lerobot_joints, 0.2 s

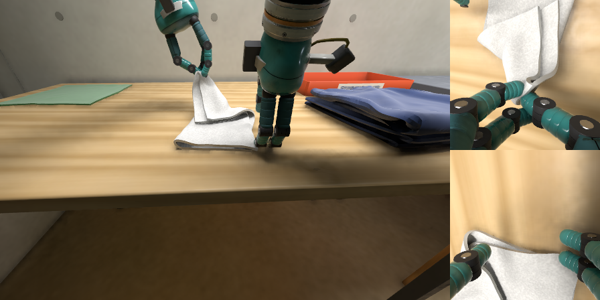R joints 99 50 -77 124 -123 88 98, 474 -68 36, 43 0 -90, -90 1 -43, 65, tips 0 -42 146, 12 41 146, -12 41 146. L joints 100 39 -53 60 94 -89 -48, 621 58 101, -7 -38 -92, -3 93 -38, 0, tips 0 4 145, 12 -8 147, -12 7 142. Torso joints 405. Base. Head 0 32. Camera 188 0 154, 85 0 -53, 0 -100 0
{"right_j1.pos": 99.1, "right_j2.pos": 50.3, "right_j3.pos": -77.2, "right_j4.pos": 124.0, "right_j5.pos": -123.5, "right_j6.pos": 87.7, "right_j7.pos": 97.7, "right_grip.pos": 52, "right_thumb_x.pos": 0.0, "right_thumb_y.pos": -41.6, "right_thumb_z.pos": 145.7, "right_index_x.pos": 11.5, "right_index_y.pos": 40.7, "right_index_z.pos": 146.3, "right_middle_x.pos": -11.5, "right_middle_y.pos": 40.6, "right_middle_z.pos": 146.4, "left_j1.pos": 99.5, "left_j2.pos": 39.2, "left_j3.pos": -52.8, "left_j4.pos": 60.2, "left_j5.pos": 94.5, "left_j6.pos": -89.4, "left_j7.pos": -48.4, "left_grip.pos": 0, "left_thumb_x.pos": 0.0, "left_thumb_y.pos": 4.3, "left_thumb_z.pos": 145.3, "left_index_x.pos": 11.5, "left_index_y.pos": -8.2, "left_index_z.pos": 147.2, "left_middle_x.pos": -11.5, "left_middle_y.pos": 7.4, "left_middle_z.pos": 141.8, "t1.pos": 405.1, "forward.pos": 0.0, "left.pos": 0.0, "turn_left.pos": 0.0, "pan.pos": 0.1, "tilt.pos": 32.0}

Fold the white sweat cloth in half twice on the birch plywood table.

{"right_j1.pos": 99.1, "right_j2.pos": 50.3, "right_j3.pos": -77.3, "right_j4.pos": 124.0, "right_j5.pos": -123.5, "right_j6.pos": 87.8, "right_j7.pos": 97.7, "right_grip.pos": 52, "right_thumb_x.pos": 0.0, "right_thumb_y.pos": -42.0, "right_thumb_z.pos": 145.7, "right_index_x.pos": 11.5, "right_index_y.pos": 40.8, "right_index_z.pos": 146.2, "right_middle_x.pos": -11.5, "right_middle_y.pos": 42.3, "right_middle_z.pos": 146.5, "left_j1.pos": 99.2, "left_j2.pos": 38.1, "left_j3.pos": -53.1, "left_j4.pos": 57.8, "left_j5.pos": 92.1, "left_j6.pos": -86.3, "left_j7.pos": -50.7, "left_grip.pos": 0, "left_thumb_x.pos": 0.0, "left_thumb_y.pos": -24.5, "left_thumb_z.pos": 125.4, "left_index_x.pos": 11.5, "left_index_y.pos": 18.2, "left_index_z.pos": 133.3, "left_middle_x.pos": -11.5, "left_middle_y.pos": 19.3, "left_middle_z.pos": 133.8, "t1.pos": 405.1, "forward.pos": 0.1, "left.pos": 0.0, "turn_left.pos": 0.0, "pan.pos": 0.0, "tilt.pos": 32.0}
